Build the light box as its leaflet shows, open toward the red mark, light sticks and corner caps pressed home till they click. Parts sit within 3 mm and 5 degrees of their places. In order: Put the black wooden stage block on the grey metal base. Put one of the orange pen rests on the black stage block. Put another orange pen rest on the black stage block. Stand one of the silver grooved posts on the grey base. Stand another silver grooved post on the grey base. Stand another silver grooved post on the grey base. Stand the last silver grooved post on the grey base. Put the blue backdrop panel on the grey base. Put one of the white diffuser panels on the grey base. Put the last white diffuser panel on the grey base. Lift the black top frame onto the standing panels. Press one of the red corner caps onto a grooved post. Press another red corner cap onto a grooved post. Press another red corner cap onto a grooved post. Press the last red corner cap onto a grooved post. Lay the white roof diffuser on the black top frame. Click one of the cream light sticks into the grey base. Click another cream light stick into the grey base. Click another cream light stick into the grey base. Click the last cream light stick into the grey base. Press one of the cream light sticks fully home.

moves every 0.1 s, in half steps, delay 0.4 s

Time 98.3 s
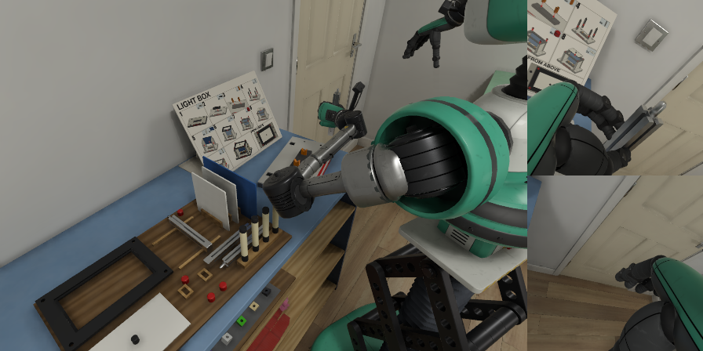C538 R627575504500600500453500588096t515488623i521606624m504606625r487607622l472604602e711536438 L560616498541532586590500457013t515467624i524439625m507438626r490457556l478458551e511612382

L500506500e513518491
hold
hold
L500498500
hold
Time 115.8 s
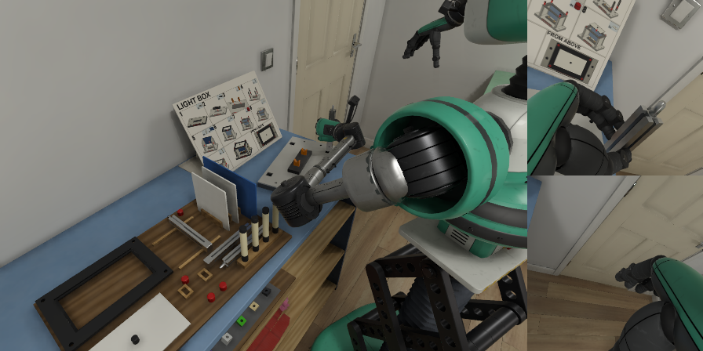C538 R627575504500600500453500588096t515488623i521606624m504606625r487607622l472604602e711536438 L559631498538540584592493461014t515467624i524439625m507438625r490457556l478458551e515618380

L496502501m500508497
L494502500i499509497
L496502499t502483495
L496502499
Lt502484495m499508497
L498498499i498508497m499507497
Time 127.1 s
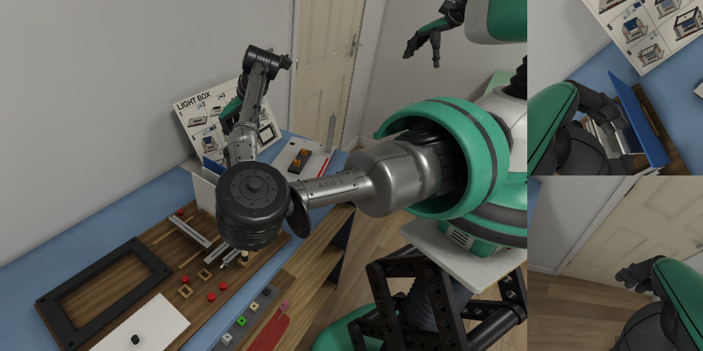C538 R627575504500600500453500588096t515488623i521606624m504606625r487607622l472604602e711536438 L485599415516598489576481438028t515475625i523432626m506432625r490460566l478461560e493568322

L477562448491504504500
L491578460
L501586469
L504586472
L504578478
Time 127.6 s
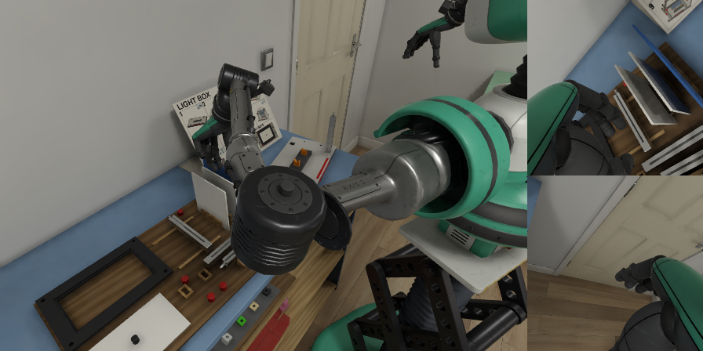C538 R627575504500600500453500588096t515488623i521606624m504606625r487607622l472604602e711536438 L471606395508596473573476436027t515474625i523432626m506432625r490460566l478461560e500561308

L502568486
L502562494499500502500
L501558498
L500554500
L501552498
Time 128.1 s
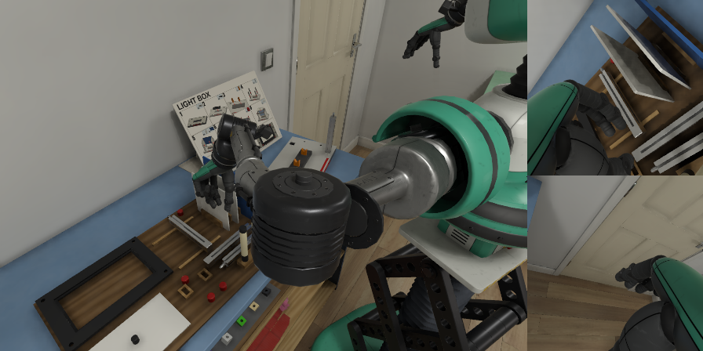C538 R627575504500600500453500588096t515488623i521606624m504606625r487607622l472604602e711536438 L471627386507595471573475436027t515474625i523432626m506432625r490460566l478461560e505556303

L500548500
L500540500
L501524498
L500510500
hold
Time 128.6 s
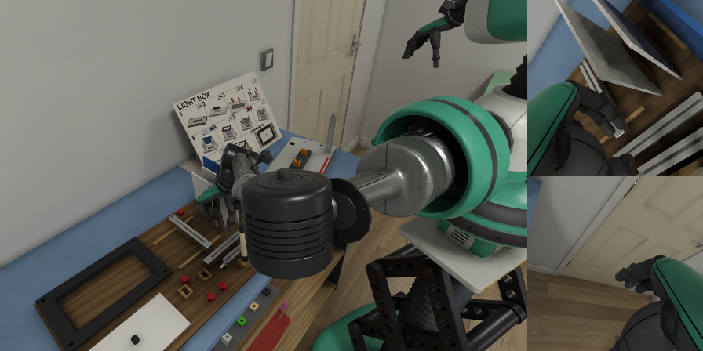C538 R627575504500600500453500588096t515488623i521606624m504606625r487607622l472604602e711536438 L471643385507595471573475436027t515474625i523432626m506432625r490460566l478461560e502558306

hold
hold
L501502498
L501506498
L501514498
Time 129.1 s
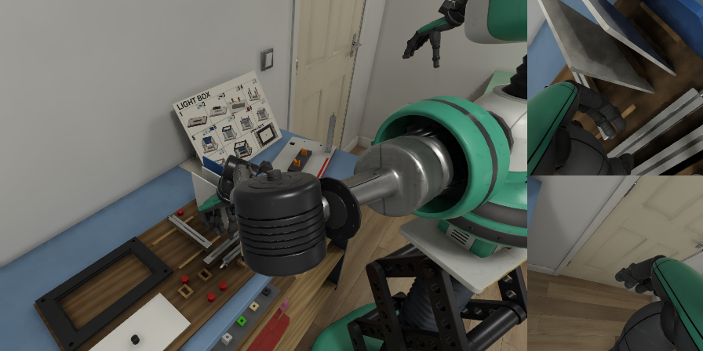C538 R627575504500600500453500588096t515488623i521606624m504606625r487607622l472604602e711536438 L471649385506595471573476436027t515474625i523432626m506432625r490460566l478461560e501560308

L498520499
L498524501
L499524502
L500524500
L500520500
L500516500
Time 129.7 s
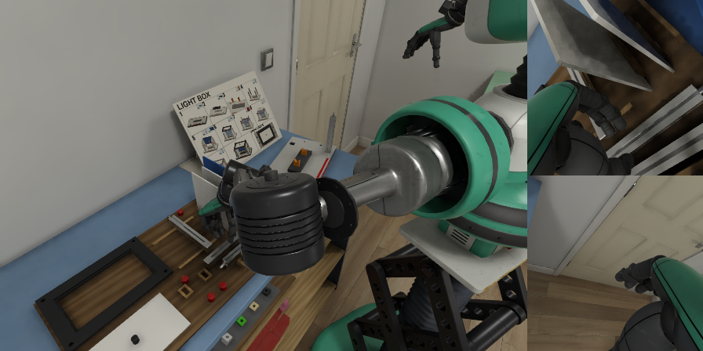C538 R627575504500600500453500588096t515488623i521606624m504606625r487607622l472604602e711536438 L471653385506595471573476436027t515474625i523432626m506432625r490460566l478461560e500560308

L500514500
L500512500
L500510500
L500508500
hold
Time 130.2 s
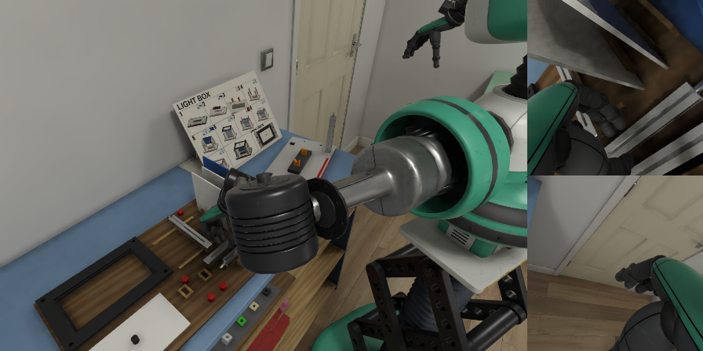C538 R627575504500600500453500588096t515488623i521606624m504606625r487607622l472604602e711536438 L470658385506595471573476436027t515474625i523432626m506432625r490460566l478461560e499563310

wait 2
L501502498
Lt500497500i500504500m500502500
Lt500495500i500506500m500505500
Lt500495500i500506500
Lt500501500i500505500m500505500
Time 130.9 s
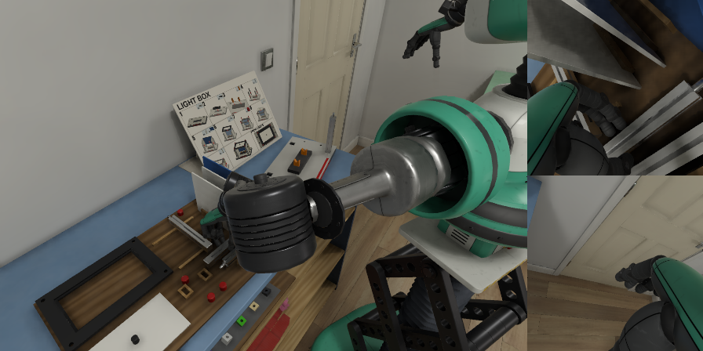C538 R627575504500600500453500588096t515488623i521606624m504606625r487607622l472604602e711536438 L470660385506595471573476436026t515473624i523432626m506432625r490460566l478461560e498564311

Li500501499m500505500
Lt501490498i499505498m500503499r500500499l500500499
Lt502480494i499508497m500505497r500500497l501500497
Lt502473491i499511497m499508496
Lt502476492m499509496r500500497l501499497
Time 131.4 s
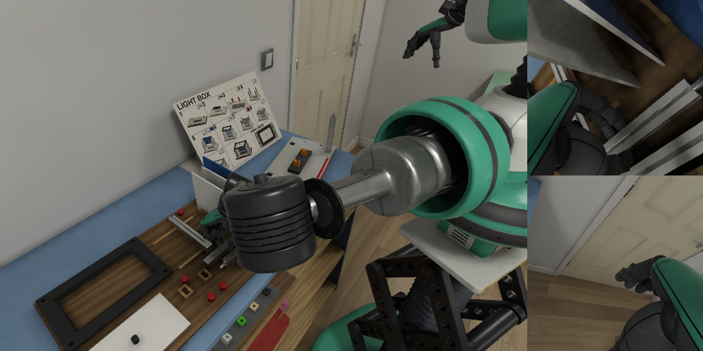C538 R627575504500600500453500588096t515488623i521606624m504606625r487607622l472604602e711536438 L470661385506595471573476436019t515471625i524437626m506437625r490460566l478461560e498564311

Li498512496r500500497
Lt502478492m500510495r500500497l500500498
L502496501r500500497l500500498
L502488501
L499480502r500499497l500499498
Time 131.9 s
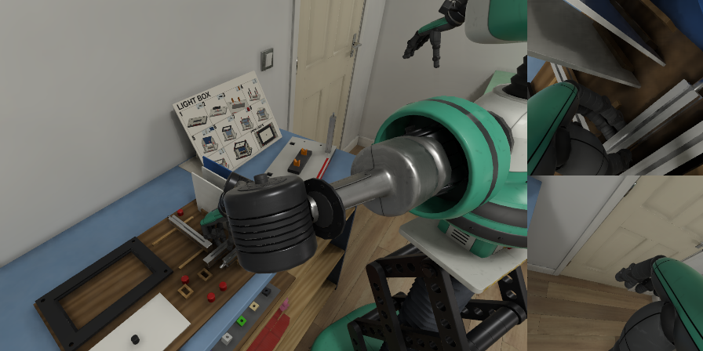C538 R628575504500600500453500588096t515488623i521606624m504606625r487607622l472604602e711536438 L470661385506595471573476436015t515468624i524438626m506438625r490460563l479461556e498564311

L498476501
L500474500
L500474500r499499499l500499498
L500476500
L500476500
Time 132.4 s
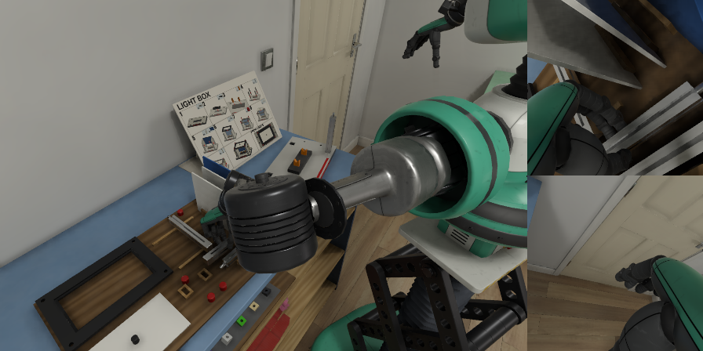C538 R627575504500600500453500588096t515488623i521606624m504606625r487607622l472604602e711536438 L471659385506595471573476436015t515468624i524438626m506438625r490460559l479460553e498563311

L500478500t503478492r500498499
L500484500
hold
hold
L502498501
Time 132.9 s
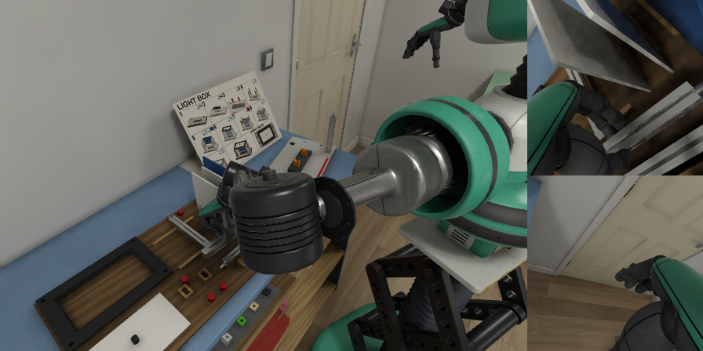C538 R627575504500600500453500588096t515488623i521606624m504606625r487607622l472604602e711536438 L470652385506595471573476436015t515468624i524438626m506438625r490458557l478458551e500560309

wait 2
L500496500
L500488500e504504493
L500468500
L498446499
L498426501
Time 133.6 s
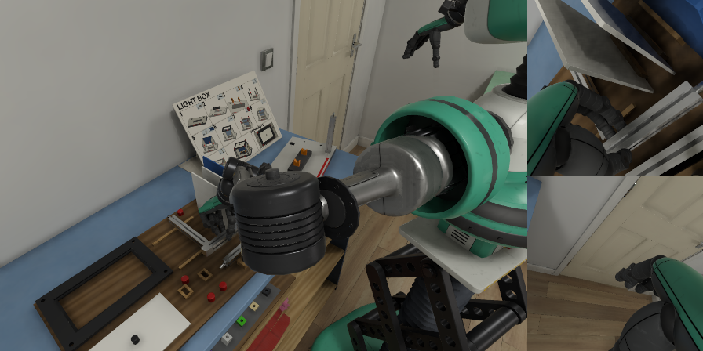C538 R627575504500600500453500588096t515488623i521606624m504606625r487607622l472604602e711536438 L471650385506595471573476436015t515468624i524438626m506438625r490457556l478458551e500560308

L499412502
L502406501
L504406501501500498500
L506414516503500497500
L507424533508498494500
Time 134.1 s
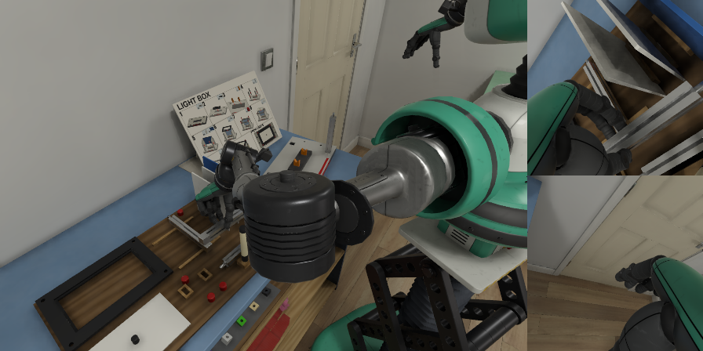C538 R627575504500600500453500588096t515488623i521606624m504606625r487607622l472604602e711536438 L470637385506596471573476436015t515468624i524438626m506438625r490457556l478458551e503558305

L510434553513498491500
L514442566513498489500
L516448573515498490500
L518448574518496488500
L520448570518496488500
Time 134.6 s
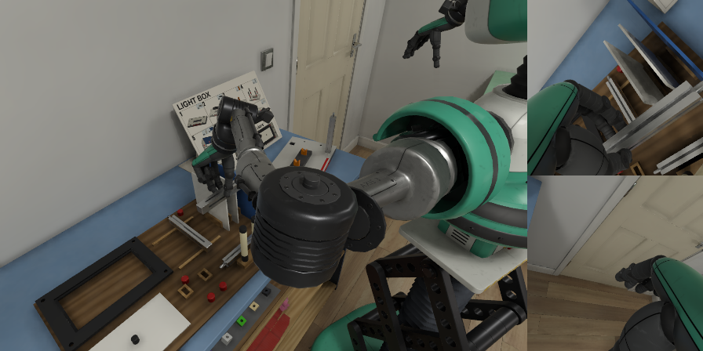C538 R627575504500600500453500588096t515488623i521606624m504606625r487607622l472604602e711536438 L472615390509596475573477436015t515468624i524438626m506439625r490457556l478458551e505556303

L518450568515498490500
L512456560513498491500
L509466550512498493500
L503478532
L502490513503500497500
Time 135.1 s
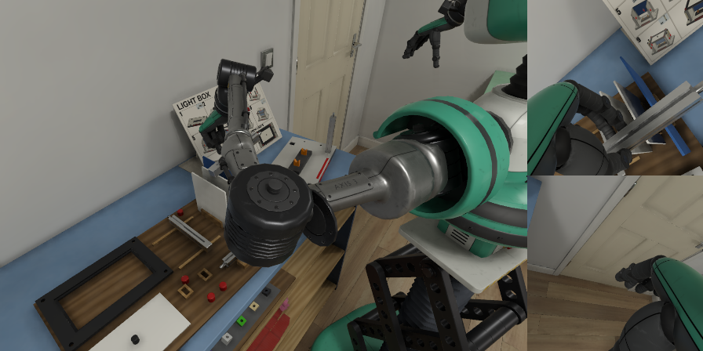C538 R627575504500600500453500588096t515488623i521606624m504606625r487607622l472604602e711536438 L477601410519598490572479434015t515468624i524438626m506439625r490457556l478458551e497563313

L501496502502500499500
hold
hold
hold
hold
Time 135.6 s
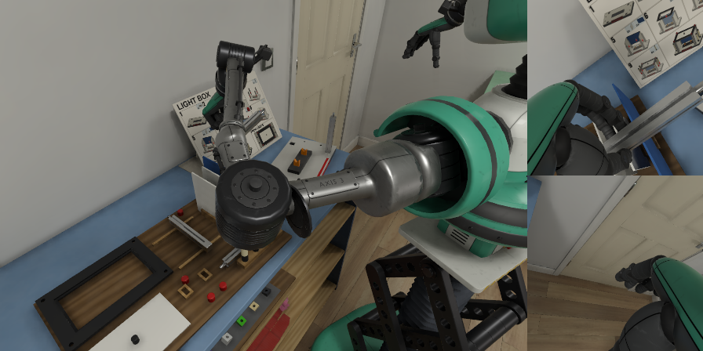C538 R627575504500600500453500588096t515488623i521606624m504606625r487607622l472604602e711536438 L479595419524597497572480434015t515468624i524438626m506439625r490457556l478458551e492568323

L501500504
L506504516502502499500
L514510531505506495500
L524518548509510492500
L533524568511512491500e486518542
L542530587514514487500
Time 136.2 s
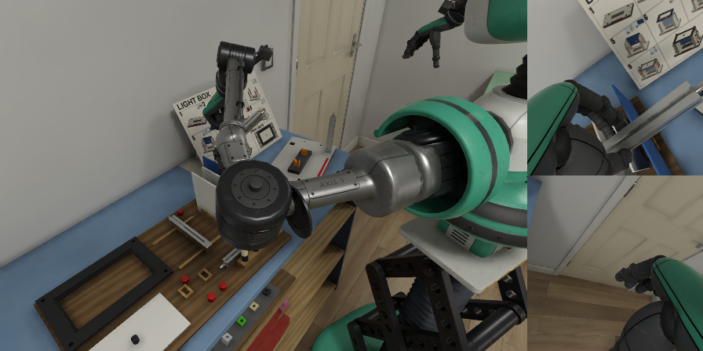C538 R627575504500600500453500588096t515488623i521606624m504606625r487607622l472604602e711536438 L479595420524597497572481433015t515468624i524438626m506439625r490457556l478458551e492568323

L553532605520516483500i498513495m499509496e486522563
L567536621526514476500e490520572
L578532635530512469500e494518579
L580532635533508466500e498512580
L574530627533500464500e501508571
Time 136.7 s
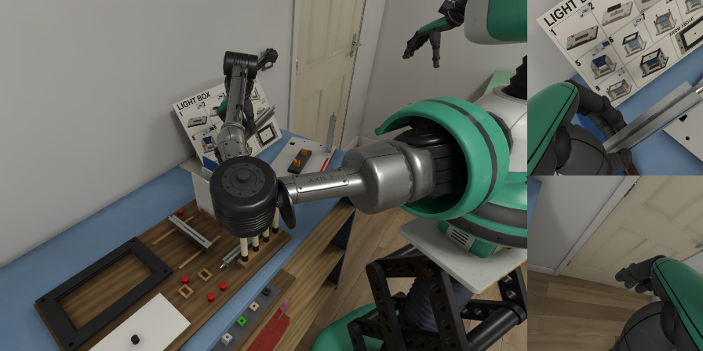C538 R627575504500600500453500588096t515488623i521606624m504606625r487607622l472604602e711536438 L488601438533594504562481424015t515468624i524439626m506439624r490457556l478458551e489573333

L565528614533494464500e503504563
L556526601533490466500e506498558
L545526590532486469500e508492552
R501498498 L538524577529486471500e509486550
L530524563526486476500e509480548
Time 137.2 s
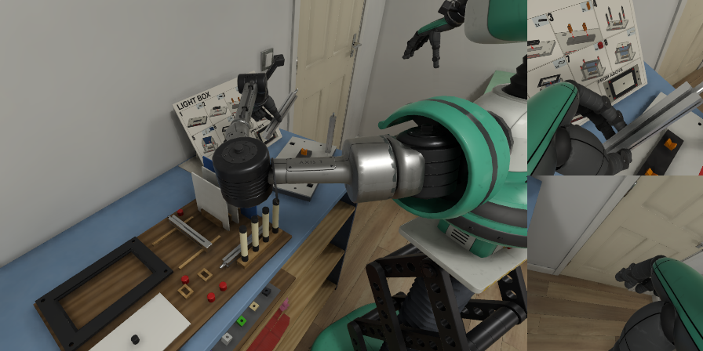C538 R627576504500600500453500588096t515488623i521606624m504606625r487607622l472604602e711536438 L509610473560577523552485416015t515468624i524439625m506439624r490457556l478458551e488577354

L521520550522486481500e512472547
L516516540517486484500e513466543
L509516534514488487500
L508518531513488489500e514500537
L509516534516486488500
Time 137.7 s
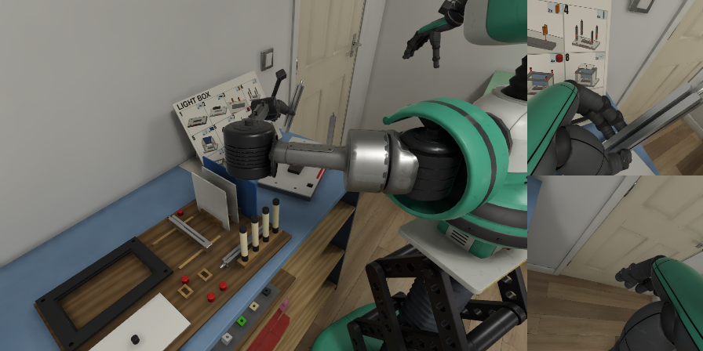C538 R627575504500600500453500588096t515488623i521606624m504606625r487607622l472604602e711536438 L521616495572551546557492418015t515468624i524439625m506439625r490457556l478458551e490575369

L509520534516484488500e514542525
L511526528515486490500
L505520526513486491500e515556515
L507514527513486491500
L506520523513486491500
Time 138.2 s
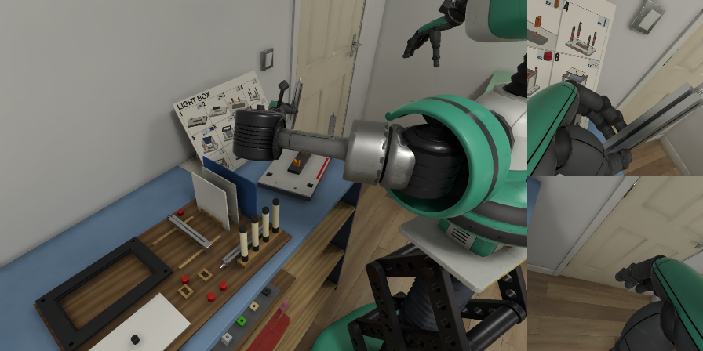C538 R627575504500600500453500588096t515488623i521606624m504606625r487607622l472604602e711535438 L524620505572535560566496425015t515468624i524439625m506439625r490457556l478458551e494573379

L507516519512486493500
L502512513510490495500
L502506509507494498500
hold
hold
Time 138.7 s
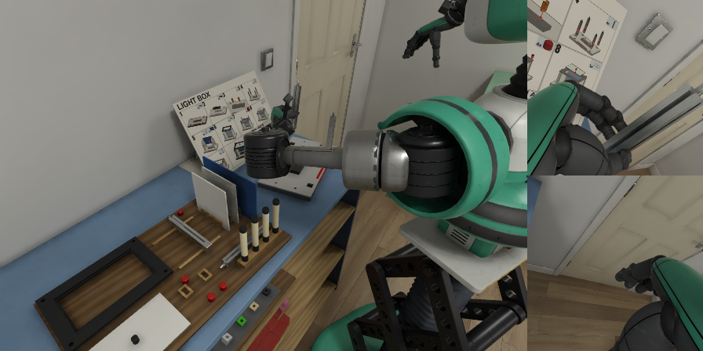C538 R627575504500600500453500588096t515488623i521606624m504606625r487607622l472604602e711536438 L526625512566521572574499433015t515468624i524439625m506439625r490457556l478458551e498587383

hold
hold
L500504500500498500500
L500510500501496498500
L501524496501492496500
L500534494501490496500
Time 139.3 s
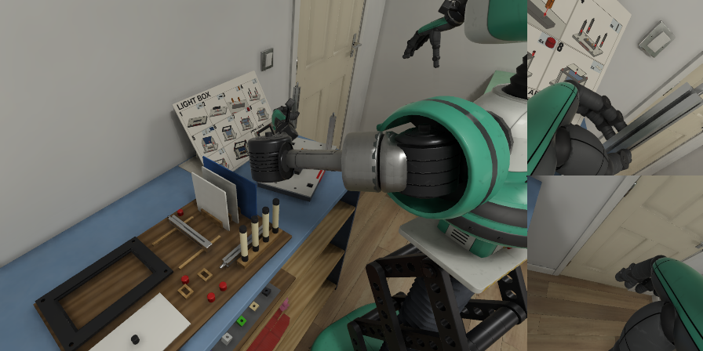C538 R627575504500600500453500588096t515488623i521606624m504606625r487607622l472604602e711536438 L526626514563517576577500436014t515468624i524439625m506439625r490457556l478458551e501591385

L502540494501488496500
L501536496501488496500e510514509
L501532498
L500524500
L502520501
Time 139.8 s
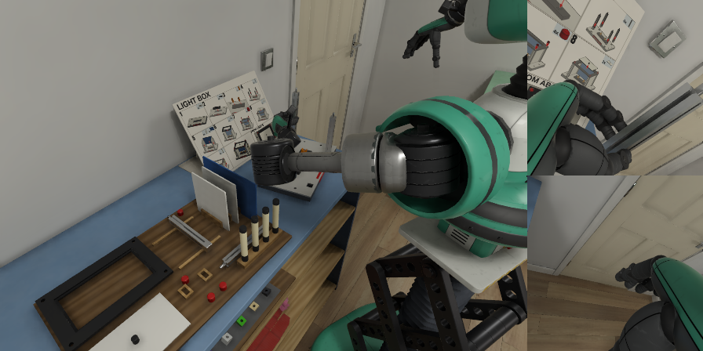C538 R627575504500600500453500588096t515488623i521606624m504606625r487607622l472604602e711536438 L526632514559516580581499441014t515468624i524439625m506439625r490457556l478458551e502594385

L501518498500498500500
L501512498
hold
L500500500
hold
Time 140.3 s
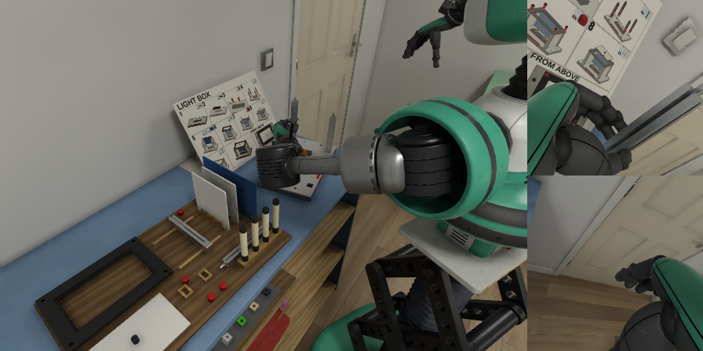C538 R627575504500600500453500588096t515488623i521606624m504606625r487607622l472604602e711536438 L526640514555515582583498444014t515468624i524439625m506439625r490457556l478458551e505598387

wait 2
L500500500
hold
L501502498
L501504498
L499506498
hold
L500502500
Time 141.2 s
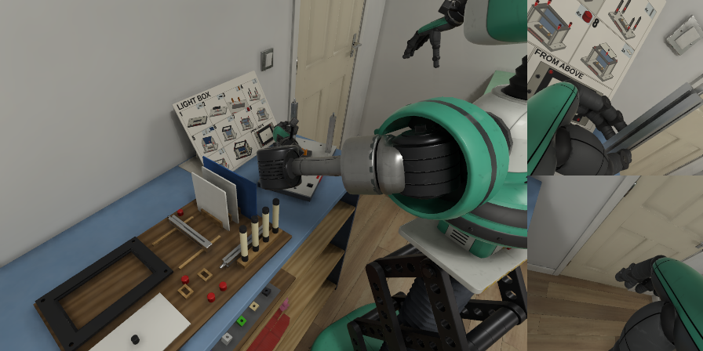C538 R627575504500600500453500588096t515488623i521606624m504606625r487607622l472604602e711536438 L526641514555514582583498445014t515468624i524439625m506439625r490457556l478458551e505599387

L500502500
hold
hold
hold
hold
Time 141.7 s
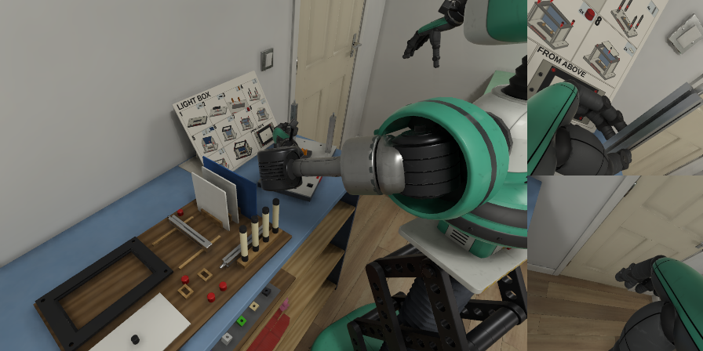C538 R627575504500600500453500588096t515488623i521606624m504606625r487607622l472604602e711536438 L525643513555515582583498445014t515468624i524439625m506439625r490457556l478458551e506600387

L500500500
L500502500
hold
L500502500
L500502500
L500502500
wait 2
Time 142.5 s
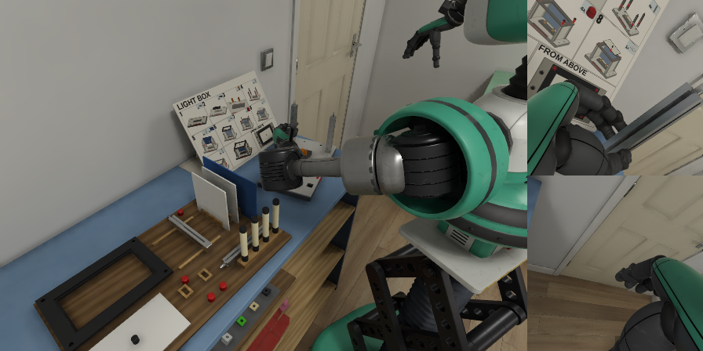C538 R627575504500600500453500588096t515488623i521606624m504606625r487607622l472604602e711536438 L525643513555514582583498445014t515468624i524439625m506439625r490457556l478458551e506600387

hold
L500500500
hold
L500504500
L501506498t504478492m500508497
L501506498
L500504500
hold
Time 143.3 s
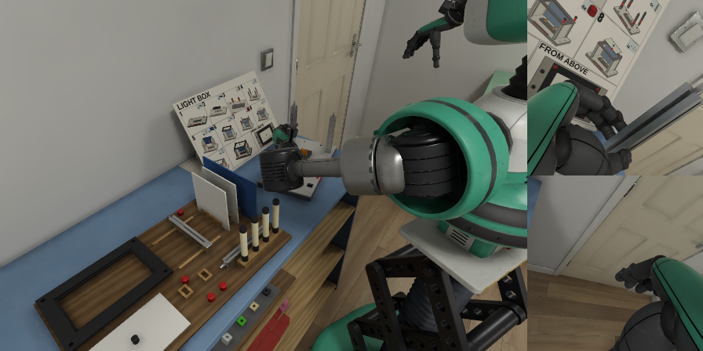C538 R627575504500600500453500588096t515488623i521606624m504606625r487607622l472604602e711536438 L525644514555515582583498445014t515468624i524439625m506439624r490457556l478458551e507601388

L502502501
hold
hold
hold
Lt502488497i498507498m500504499
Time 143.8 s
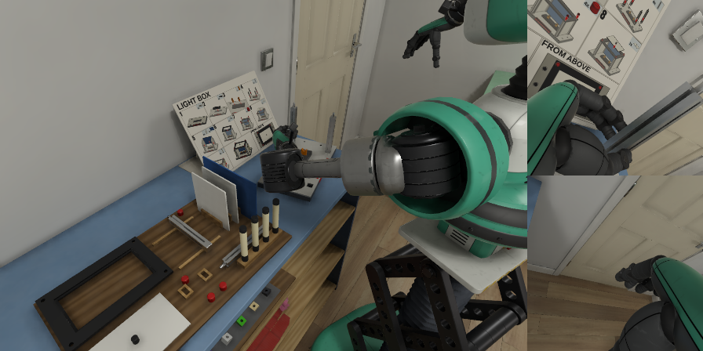C538 R627575504500600500453500588096t515488623i521606624m504606625r487607622l472604602e711536438 L525646514555514582583498445015t515468624i524439625m506438625r490457556l478458551e507602388

Lt499500500i500501500m500501500
Lt500501500i500499500m500499500
Lt500501500i500498500m500498500
Lt501501500i500498500m500497500
Lt501502500i500497500m500497500
Lt501508500i500492500m500492500r500502503l500501503
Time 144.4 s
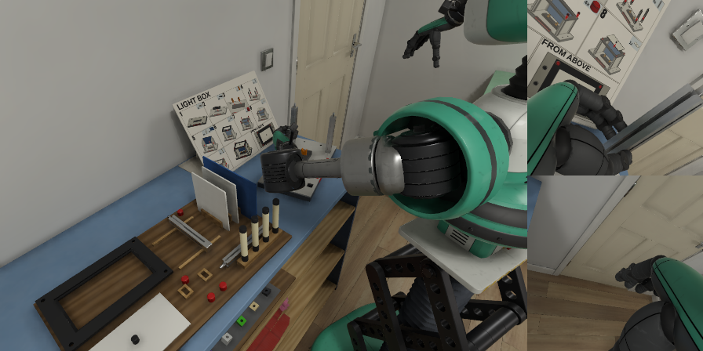C538 R627575504500600500453500588096t515488623i521606624m504606625r487607622l472604602e711536438 L525646514555515582584498445017t515470625i524438626m506438625r490457556l478458551e507602388

Lt500509500i500490500m500491500r500503504
Lr500502507l501502506
Ll500501503
Lr500501503
Lr500500502l500500502
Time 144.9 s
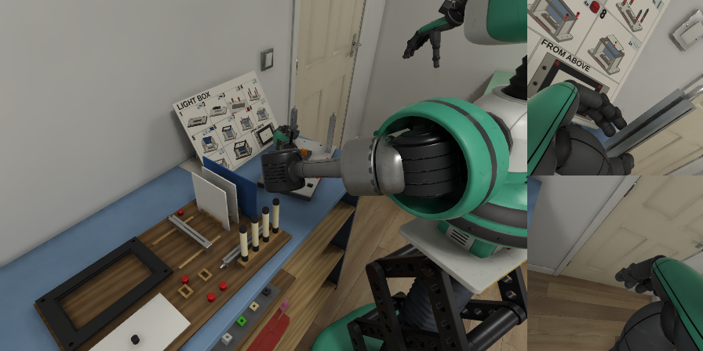C538 R627575504500600500453500588096t515488623i521606624m504606625r487607622l472604602e711536438 L526646514555514582583498445030t515476625i524431626m506431625r490458558l478459552e507602388

Lr500500502
Lr500500502
Ll500500502
Lr500500501
Ll501500501
hold
L499498498
L495494490t500501500i500499500m500498500
L490488478
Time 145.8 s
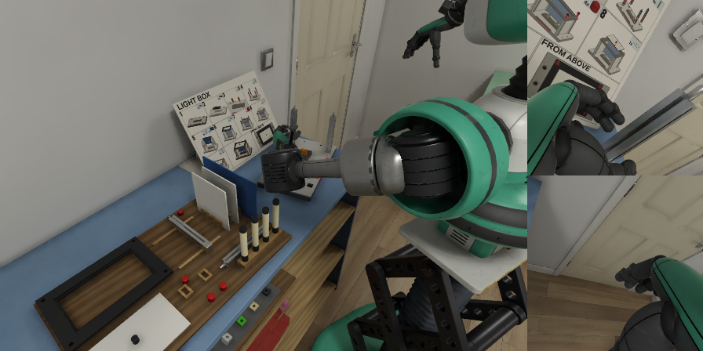C538 R627575504500600500453500588096t515488623i521606624m504606625r487607622l472604602e711536438 L526646514555514582583498445040t515481625i524426626m506426625r490460566l478461559e507602388

L484480468t500502500i500498500m500498500
L483468464
L485450466e464464465
L487430471
L492416477t500499500i500501500m500501500
L495412480
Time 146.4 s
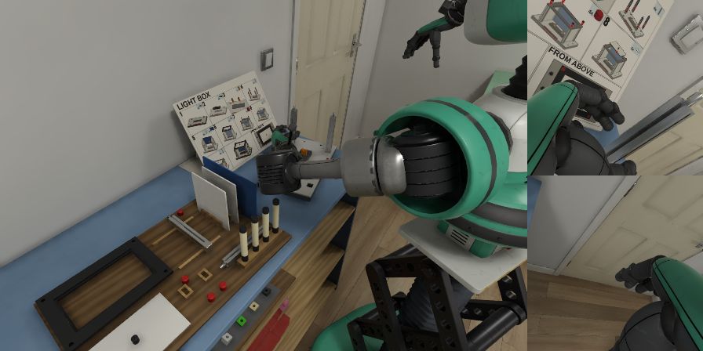C538 R627575504500600500453500588096t515488623i521606624m504606625r487607622l472604602e711536438 L524644510555515583584498445042t515482625i524425626m506424625r490460566l479461559e504600384

L495410480e475442472
L493410479i500501500m500501500
L493414479t500499500m500501500
L495426482
L495444488
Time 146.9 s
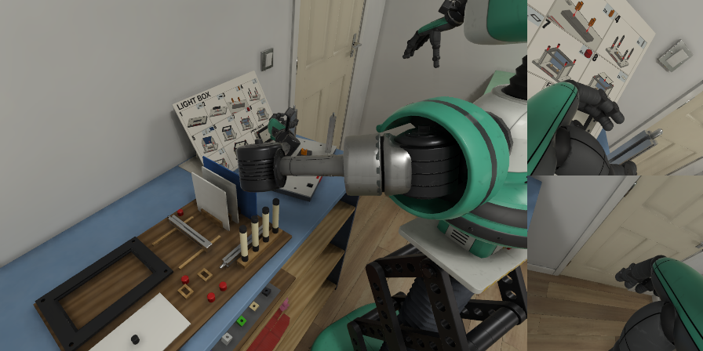C538 R627575504500600500453500588096t515488623i521606624m504606625r487607622l472604602e711536438 L520625502554515583584498445043t515482625i524424626m506424625r490460566l479461559e495588375

L498470493
L501488498
hold
hold
hold
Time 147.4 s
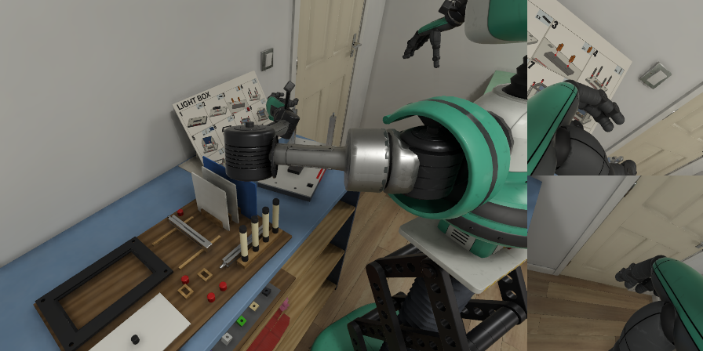C538 R627575504500600500453500588096t515488623i521606624m504606625r487607622l472604602e711536438 L519605497554515583584498445041t515481625i524425626m506425625r490460566l479461559e490576368

hold
L499498498
L490496491499502502500
L480492484501504504500
L468488474500504508500
L459486461499506510500
L452482451501506513500
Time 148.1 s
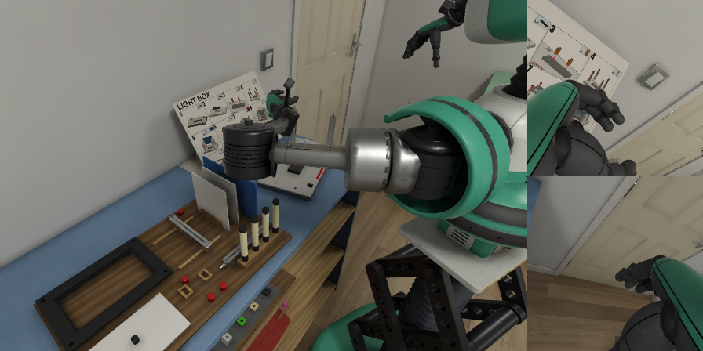C538 R627575504500600500453500588096t515488623i521606624m504606625r487607622l472604602e711536438 L519603497555514582583498445041t515481625i524425626m506425625r490460566l479461559e490575367

L444482440499506516500
L439482431496508520500
L434484419493508523500
L434488404493508525500
L433492391488508526500
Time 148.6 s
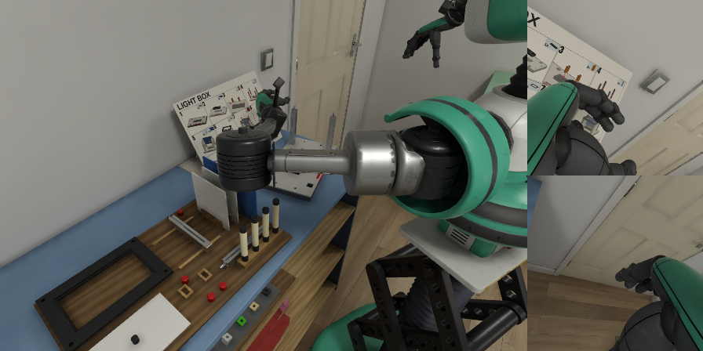C538 R627575504500600500453500588096t515488623i521606624m504606625r487607622l472604602e711536438 L510600489557519580581504442041t515481625i524425626m506425625r490460566l479461559e488573356

L434498381484506527500
L438502374482504528500
L442510367477504529500
L446516360473502528500
L452520355470500527500
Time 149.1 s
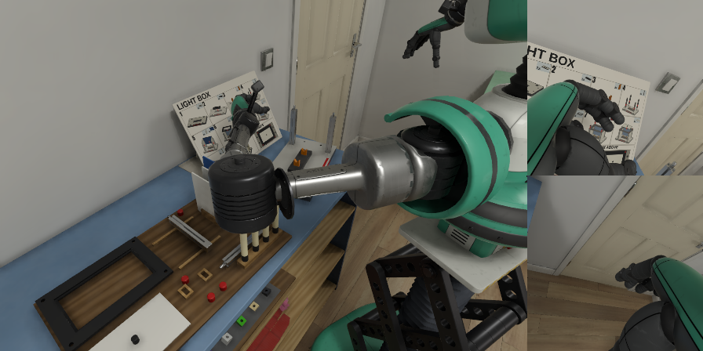C538 R627575504500600500453500588096t515488623i521606624m504606625r487607622l472604602e711536438 L492598465556536575575517436040t515481625i524425626m506425625r490460566l479461559e490571331

L459522351466498524500e571498412
L465524353465496521500
L472526357466494517500e576502432
L481526362465492515500e575504442
L487522371468492512500
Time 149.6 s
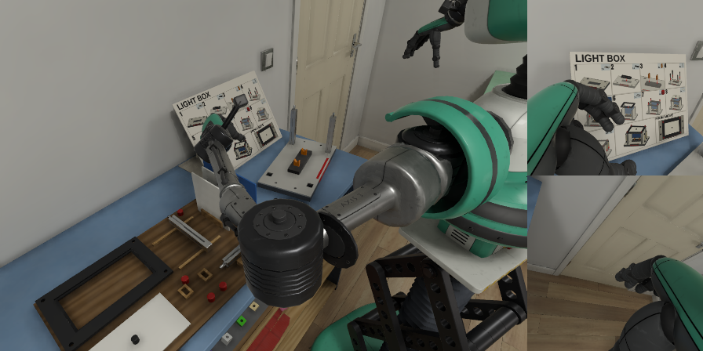C538 R627575504500600500453500588096t515488623i521606624m504606625r487607622l472604602e711536438 L476602429544564563569521431040t515481625i524425626m506425625r490460566l479461559e503570303

L494518384471492508500e565500462
L498518398472492504500e556504472
L501514417476492504500
L502508436482494503500e535500487
L502504455487496501500
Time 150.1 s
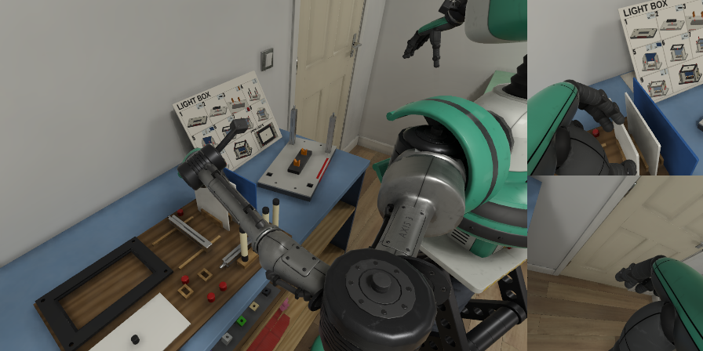C538 R627575504500600500453500588096t515488623i521606624m504606625r487607622l472604602e711535438 L469609390528586542571511431040t515481625i524425626m506425625r490460566l479461559e523570286

L501504475492498500500
hold
hold
hold
L500498500
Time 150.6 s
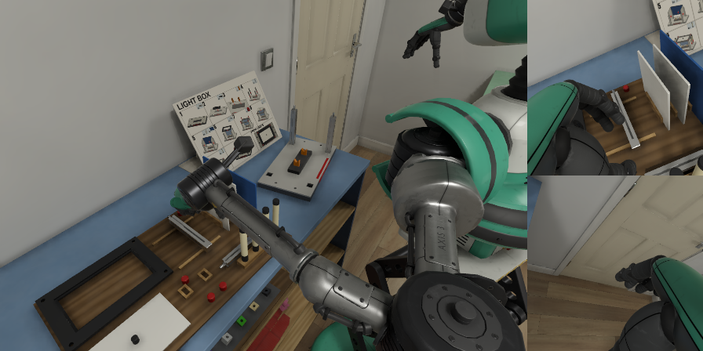C538 R627575504500600500453500588096t515488623i521606624m504606625r487607622l472604602e711536438 L468613369522594527576501434040t515481625i524425626m506425625r490460566l479461559e535571280

hold
L500502500
L500508500i500501500m500501500
L501522502
L505536504t500499500
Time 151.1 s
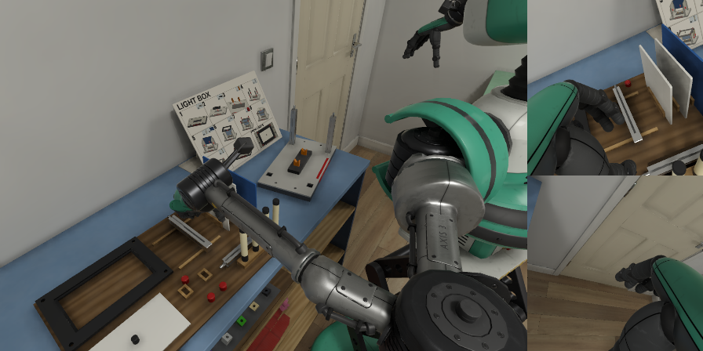C538 R627575504500600500453500588096t515488623i521606624m504606625r487607622l472604602e711536438 L468613368522594526576500435040t515481625i524425626m506425625r490460566l479461559e536570280

L507554506e501512498
L505564505t500498500i500501500
L505566505t500499500m500501500
L507568506t500499500m500501500
L508568509i500501500m500501500
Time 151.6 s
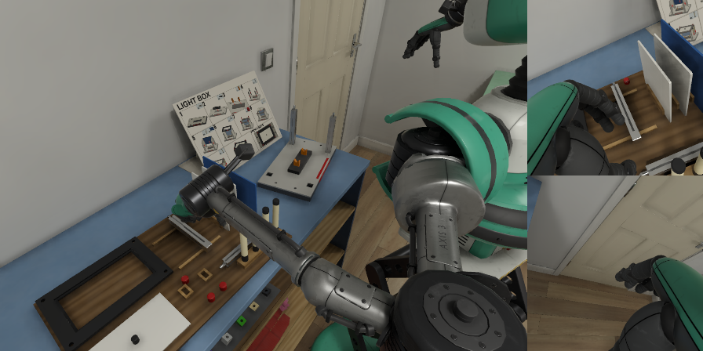C538 R627575504500600500453500588096t515488623i521606624m504606625r487607622l472604602e711536438 L469618368523594526576500435039t515481625i524426626m506426625r490460566l479461559e536570280

L508570509t500499500
L507568506i500501500m500501500e486512506
L505564505t500498500i500501500m500500501
L503554503t500499500m500501500
L503542503
